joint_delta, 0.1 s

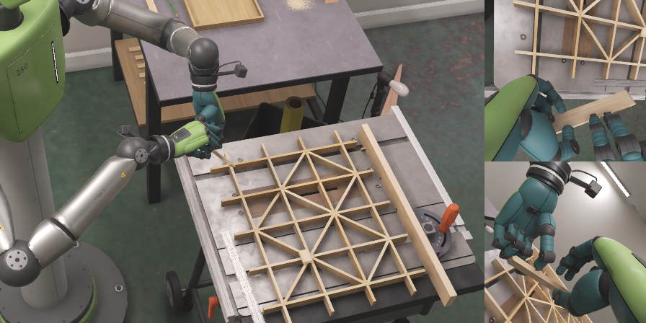R joints 62 30 -71 115 32 -36 23, 518 96 213, 47 42 -78, 27 77 58, 19, tips 15 30 124, 24 64 125, 6 64 125, -10 40 66, -21 39 60. L joints 35 40 -26 122 65 -94 136, 488 120 181, 15 -89 -44, -29 -46 84, 10, tips 18 -28 106, 18 -63 108, 6 -44 67, -10 -42 60, -22 -40 54. Camera 998 -1004 1636, -22 60 -77, 90 44 8

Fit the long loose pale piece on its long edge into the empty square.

R479505504497480537494501t500500500i500500500m500500500r500500500l500500500 L500500500500500500500497t499499499i501504498m500500499r500500500l500500500
